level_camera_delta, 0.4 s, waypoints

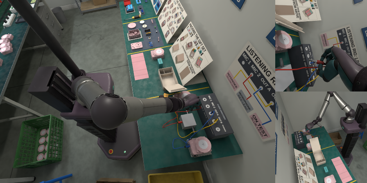R 248 765 314, 58 78 -22, 66 -30 68, 2, tips 18 34 106, 20 57 108, 7 45 63, -10 43 57, -22 42 51. Base. Camera 997, -10 87 49, 99 11 0

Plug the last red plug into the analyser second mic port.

R593519529454495474498t501509496i501491495m500500500r500500500l500500500
